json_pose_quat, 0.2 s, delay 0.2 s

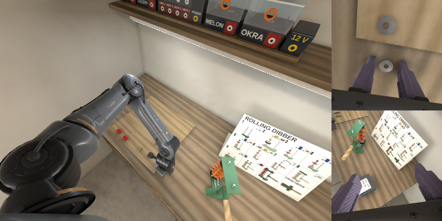R 542 -398 553, 30 66 -69, 94 -10 32, 94. L 305 237 12, 0 0 -100, 96 29 0, 40. Base. Camera 200 63 840, 32 52 -79, 85 -53 0
{"right": {"position": [0.542, -0.398, 0.553], "rotation": [0.134, -0.641, -0.658, -0.372], "gripper": 0.094}, "left": {"position": [0.305, 0.237, 0.012], "rotation": [0.000, -0.597, -0.802, -0.001], "gripper": 0.040}, "base": [0.000, 0.000, 0.000]}

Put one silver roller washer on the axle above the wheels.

{"left": {"rotation": [0.000, -0.597, -0.802, -0.002], "gripper": 0.010}}
